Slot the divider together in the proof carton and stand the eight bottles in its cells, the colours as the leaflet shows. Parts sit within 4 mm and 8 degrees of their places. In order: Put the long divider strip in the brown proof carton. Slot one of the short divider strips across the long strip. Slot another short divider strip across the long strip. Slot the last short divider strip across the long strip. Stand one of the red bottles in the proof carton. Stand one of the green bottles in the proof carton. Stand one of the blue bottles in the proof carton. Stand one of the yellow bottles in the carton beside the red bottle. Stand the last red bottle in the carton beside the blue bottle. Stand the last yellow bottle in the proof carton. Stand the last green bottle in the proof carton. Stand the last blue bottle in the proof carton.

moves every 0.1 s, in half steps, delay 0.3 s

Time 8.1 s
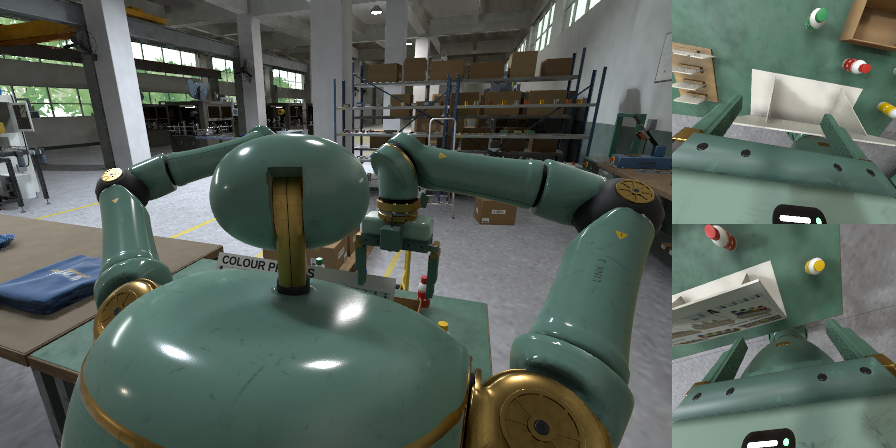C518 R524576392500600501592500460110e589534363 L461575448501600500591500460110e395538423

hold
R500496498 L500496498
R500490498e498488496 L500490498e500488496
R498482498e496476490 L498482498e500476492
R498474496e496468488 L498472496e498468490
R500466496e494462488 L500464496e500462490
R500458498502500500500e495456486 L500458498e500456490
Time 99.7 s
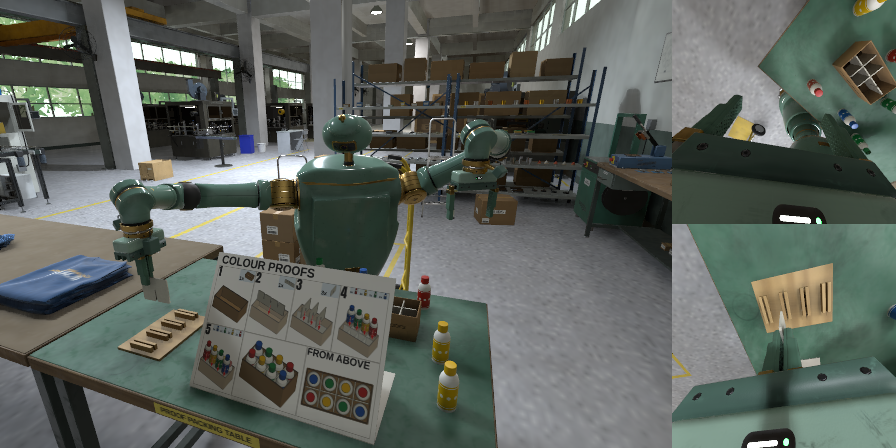C518 R381604456499600499530501595002e380564525 L593575491500600500401500483110e632533551

R564496569501472498500
R560496570502474500500
R560496570502474500500
R564494569503472497500
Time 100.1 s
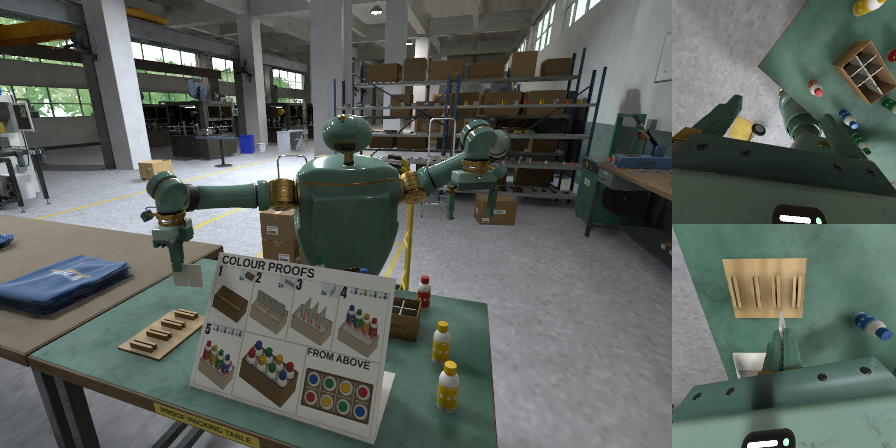C518 R396602470499600499510502599002e376569536 L593575491500600500401500483110e632533551

R570494568503472497500
R576492558502474500500
R579490547502474500500
R585494537501472498500
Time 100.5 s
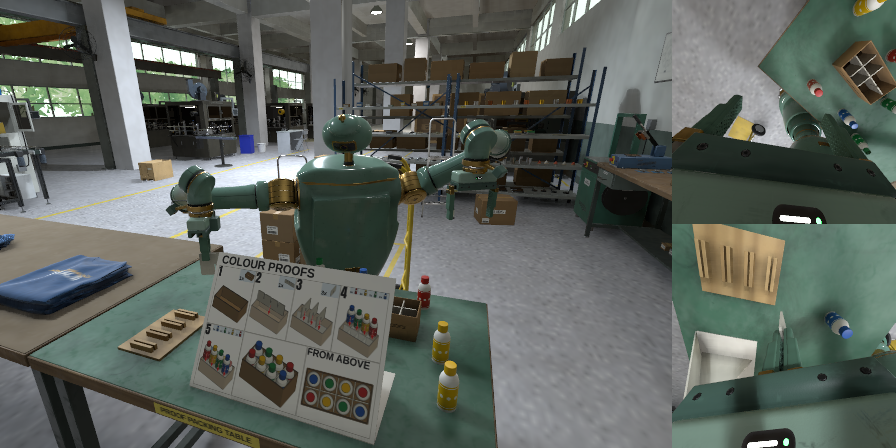C518 R409601485499600499490501599002e374572543 L593575491500600500401500483110e632533551

R589500526501472498500
R594502514501474498500
R597500501501474498500e528450429 Le500500500
R598498487500472498500
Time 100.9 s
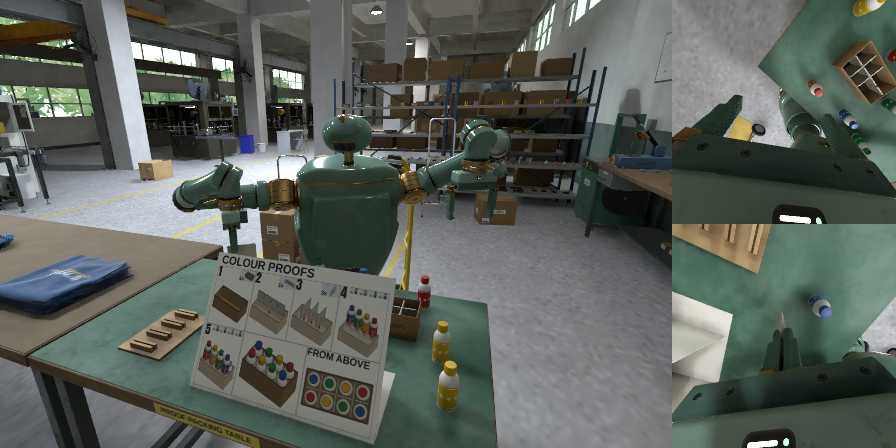C518 R427599495499600499470501595002e375570540 L593575491500600500401500483110e632533551

R595496475500472498500
R593498469501474498500
R590500464501474498500
R586502465500472498500
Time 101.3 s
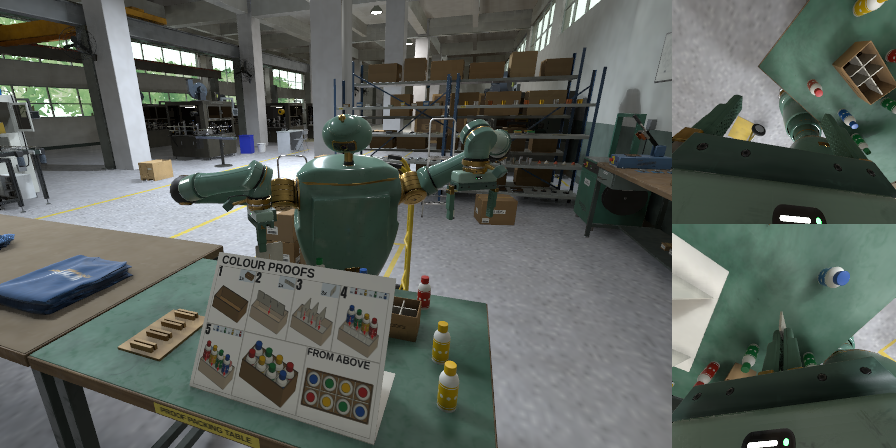C518 R447599494498600499451500587002e381560525 L593575491500600500401500483110e632533551

R584502465499472496500
R586502465499474496500
R589504466500474498500
R591506468500472498500
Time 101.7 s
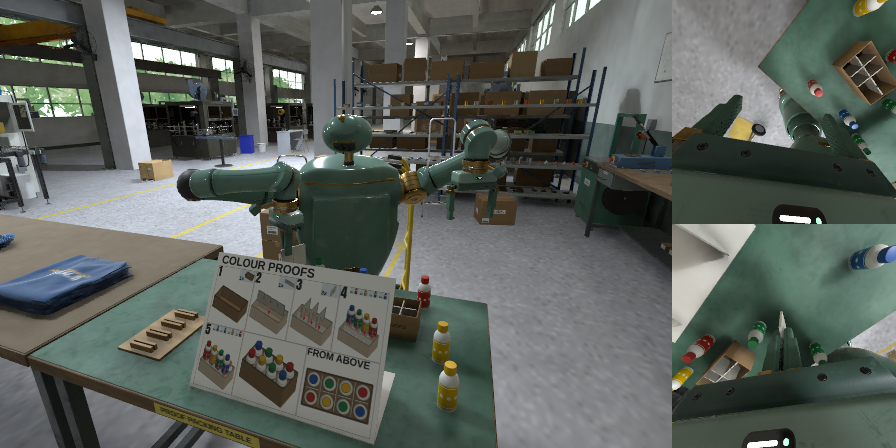C518 R466599486498600499435499576002e395552507 L593575491500600500401500483110e632533551

R591506468500472498500
R593506467500474498500
R593506467500474498500
R593504467498472499500
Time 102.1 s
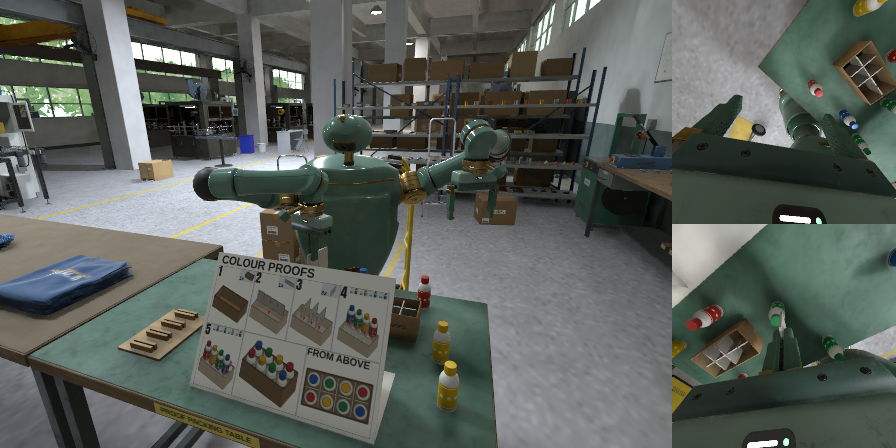C518 R485600479499600500421500561002e412549495 L593575491500600500401500483110e632533551

R589506468498474499500
R587514467500476498500
R578528465500480498500
R557546472
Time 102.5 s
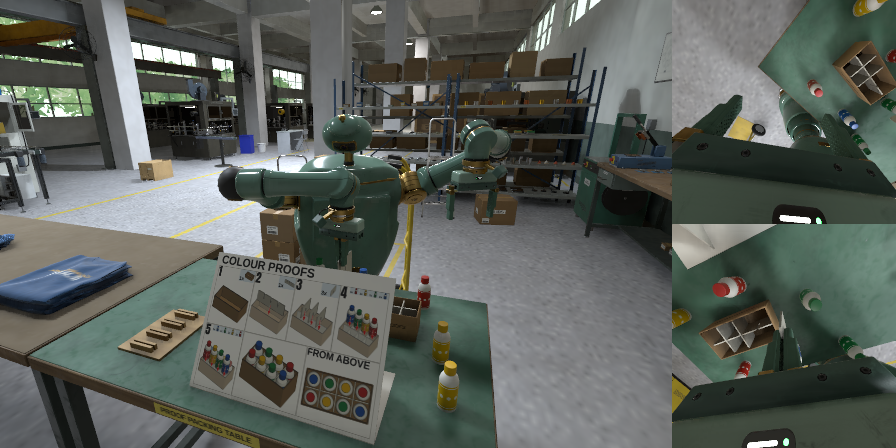C518 R505601471499600499410500544002e432547487 L593575491500600500401500483110e632533551

R531560484
R513552495
R504538501500498498500
R500518502
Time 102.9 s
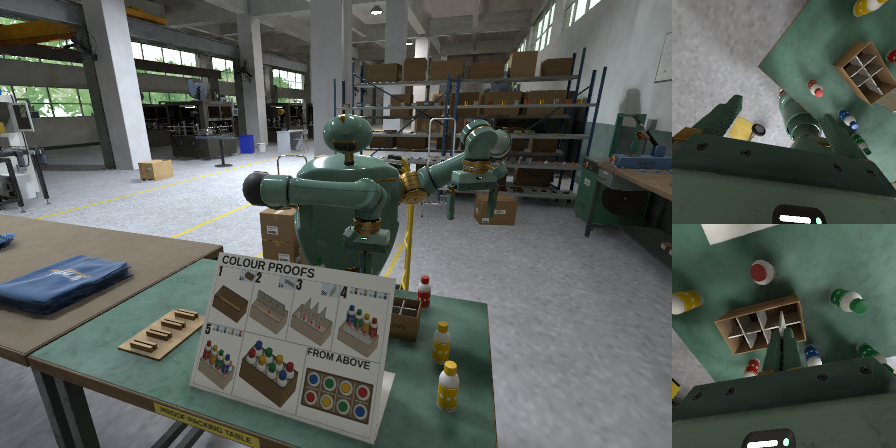C518 R519609465499600499406499534002e449550483 L593575491500600500401500483110e632533551

hold
hold
R501502506
R502504508
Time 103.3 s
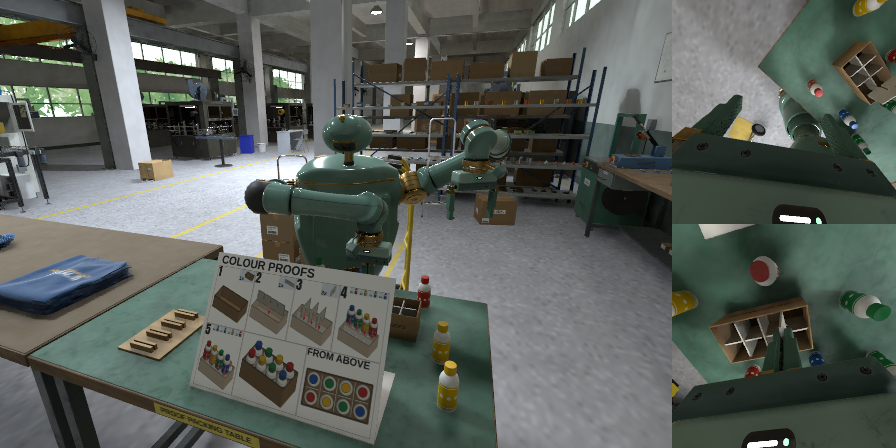C518 R520615465500600499406500533002e450555482 L593575491500600500401500483110e632533551

R501504506
R501504504
R501504504
R500504502
R500504502
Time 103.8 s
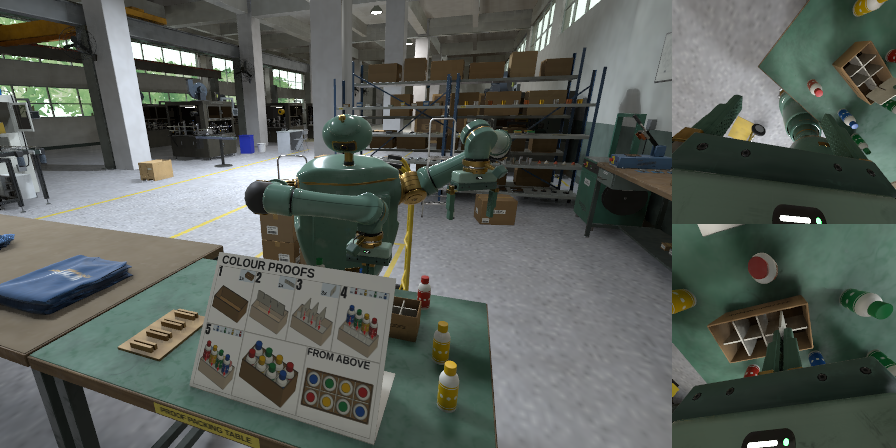C518 R520616465500600499406500533002e450556482 L593575491500600500401500483110e632533551

hold
hold
hold
R498498500
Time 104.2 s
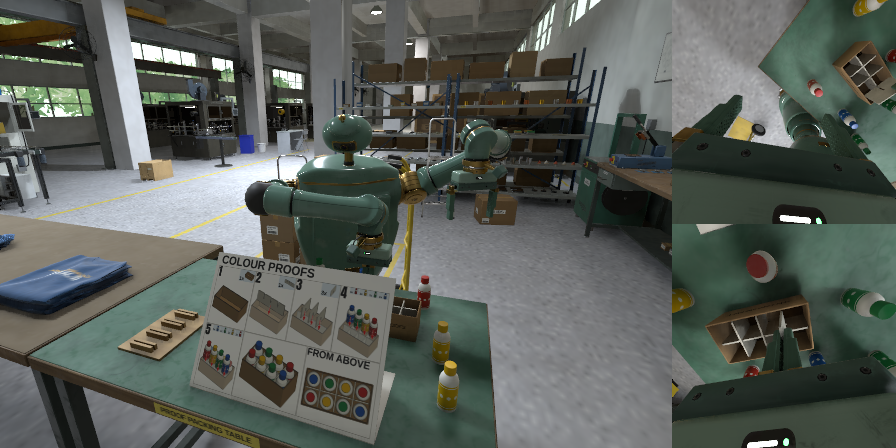C518 R521617466500600499406500533002e450556482 L593575491500600500401500483110e632533551

R498500499
R498504500
R499506502
R499506502
R500506502
R500506502
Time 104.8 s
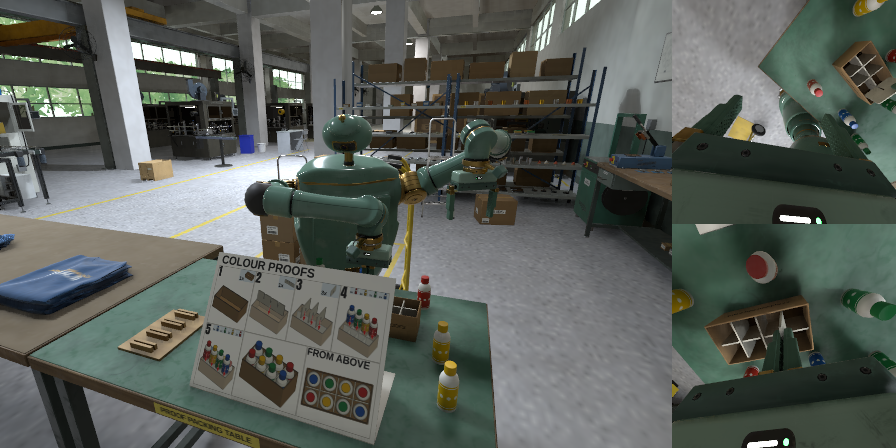C518 R520618466500600499406500533002e450557482 L593575491500600500401500483110e632533551

R500508502
R500508502
R500508502
R500508500
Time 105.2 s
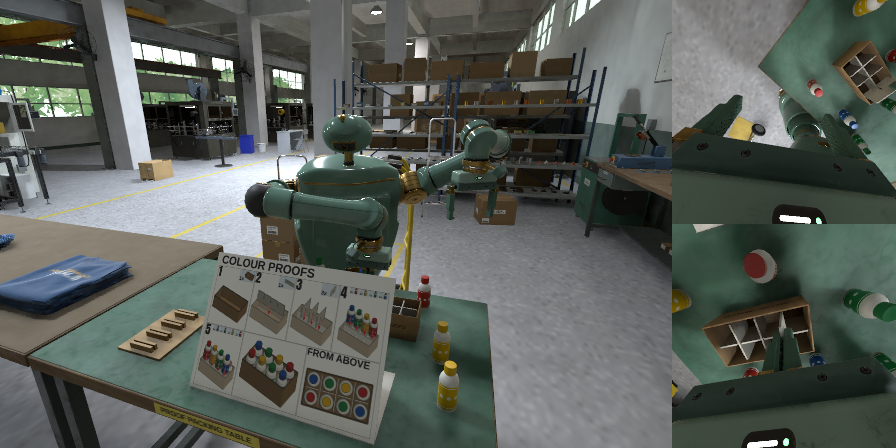C518 R520619466500600499406500533002e450558482 L593575491500600500401500483110e632533551

R500508500
R500508500
R499508502
R499508502
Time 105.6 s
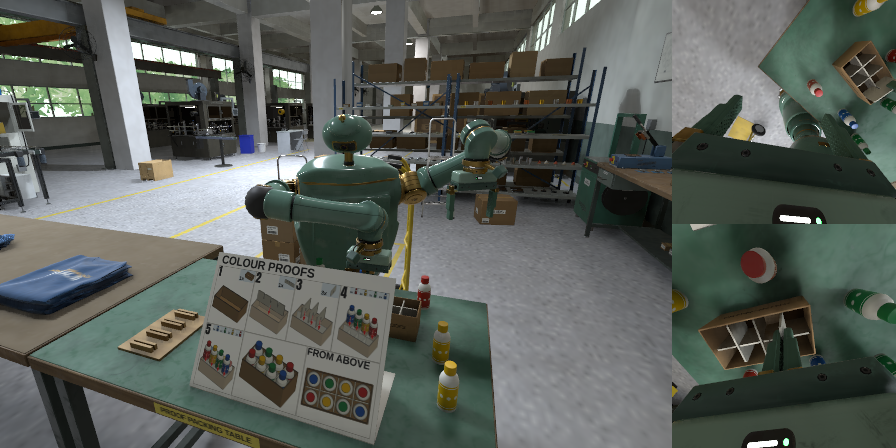C518 R521622466500600499406500533002e450559481 L593575491500600500401500483110e632533551

R500508500
R502510500
R502510500
R500508500
